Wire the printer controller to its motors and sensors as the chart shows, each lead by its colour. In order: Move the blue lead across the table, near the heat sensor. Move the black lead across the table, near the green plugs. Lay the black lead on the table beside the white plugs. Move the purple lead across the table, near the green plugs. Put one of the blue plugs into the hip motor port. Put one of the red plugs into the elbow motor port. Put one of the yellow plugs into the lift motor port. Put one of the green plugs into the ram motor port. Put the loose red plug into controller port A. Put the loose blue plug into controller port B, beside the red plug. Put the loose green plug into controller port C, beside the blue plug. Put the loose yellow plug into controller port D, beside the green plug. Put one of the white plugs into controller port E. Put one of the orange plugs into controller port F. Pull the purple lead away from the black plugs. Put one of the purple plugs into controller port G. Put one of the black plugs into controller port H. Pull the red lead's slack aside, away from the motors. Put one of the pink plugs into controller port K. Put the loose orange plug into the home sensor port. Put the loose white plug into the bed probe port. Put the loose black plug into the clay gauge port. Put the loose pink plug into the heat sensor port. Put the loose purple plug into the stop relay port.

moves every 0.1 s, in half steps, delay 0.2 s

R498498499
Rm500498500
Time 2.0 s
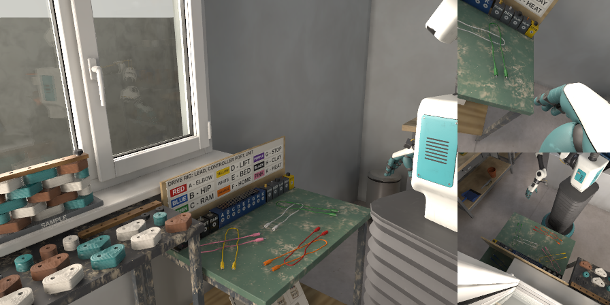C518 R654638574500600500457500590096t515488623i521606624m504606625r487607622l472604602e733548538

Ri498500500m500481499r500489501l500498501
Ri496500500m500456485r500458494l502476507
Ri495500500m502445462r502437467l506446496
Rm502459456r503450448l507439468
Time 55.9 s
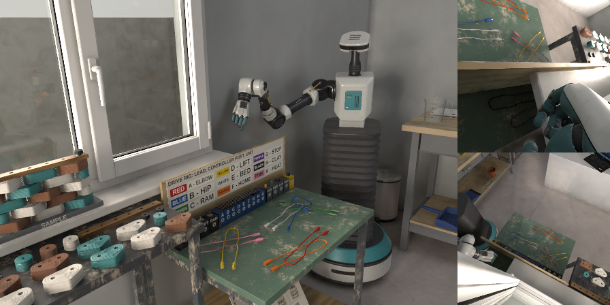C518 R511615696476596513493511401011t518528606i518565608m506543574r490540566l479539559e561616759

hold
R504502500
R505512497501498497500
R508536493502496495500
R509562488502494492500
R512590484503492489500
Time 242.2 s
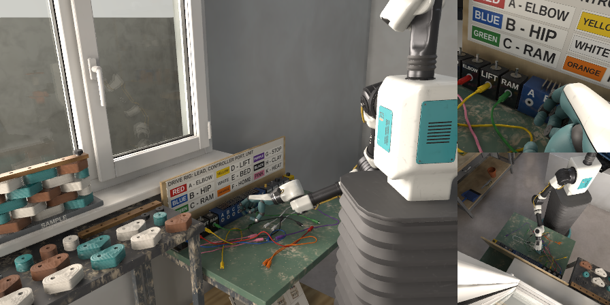C518 R510681590450585484421463549011t517529606i517566608m506544574r490540566l479539560e627624570

R519486477556424497500
R533496474556418493500
R546508476554416489500
R559518482552416485500
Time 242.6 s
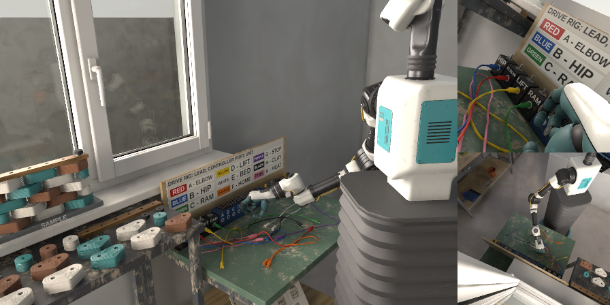C518 R514678587457590495410457490011t517529606i517566608m506544574r490540566l479539560e628618579

R567524491546420483500
R572524499539428479500
R569522506532440478500
R559518510525452481500
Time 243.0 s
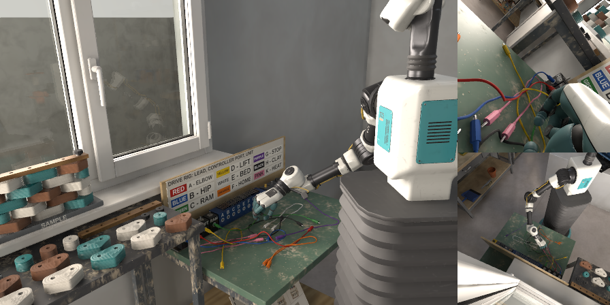C518 R527683585468594505428479434011t517529606i517566608m506544574r490540566l479539560e628610588

R546512510518464485500
R527504507510476490500
R512500501
R501498498
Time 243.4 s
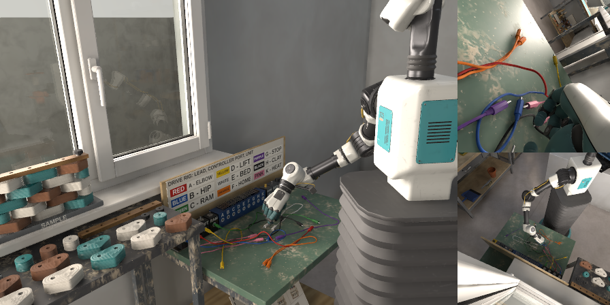C518 R537687588475596510447496415011t517529606i517566608m506544574r490540566l479539560e627605592

hold
hold
R501498498503496500500
R505498496504488498500
R511496495508476496500
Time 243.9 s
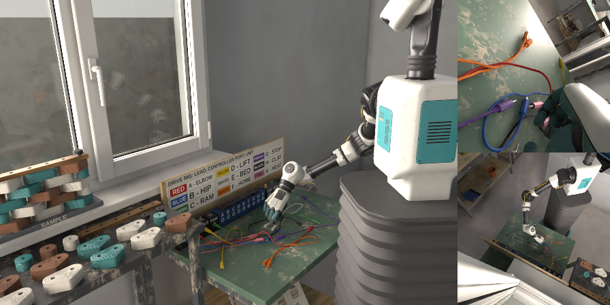C518 R538687588476597510448496415011t517529606i517566608m506544574r490540566l479539560e627605592

R518496495512466494500
R525496496517456490500
R529498496518448488500
R532496496518442485500
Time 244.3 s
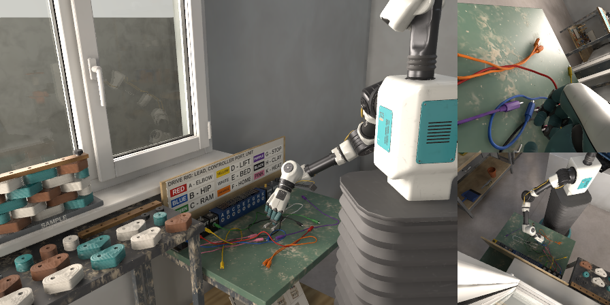C518 R540687587477596512464503407011t517529606i517566608m506544574r490540566l479539560e625604594

R535496495515440481500
R538496495514440480500
R541496494513442478500
R543496494512442476500
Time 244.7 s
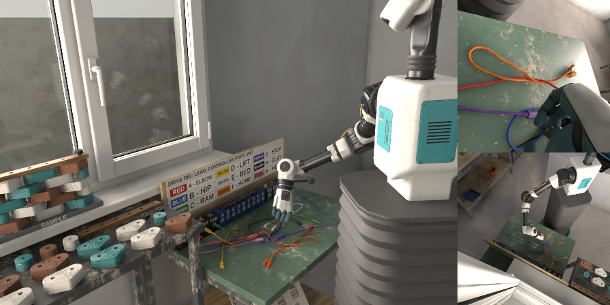C518 R547687587481597515504516401011t517529606i517566608m506544574r490540566l479539560e621604595

R543496494509444472500
R545496495508444471500
R547498496507446469500
R549500495507448466500
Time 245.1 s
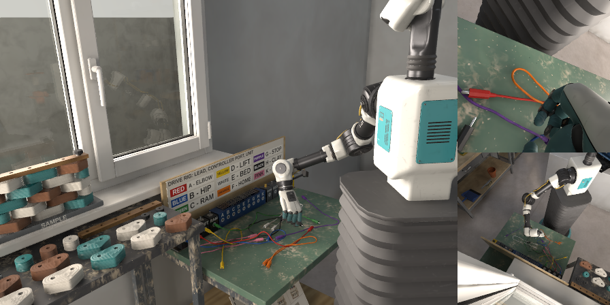C518 R556687586490598517544520412011t517529606i517566608m506544574r490540566l479539560e617607592

R548502497506454463500
R543508498504464466500
R537514499503474471500
R529518501502486480500
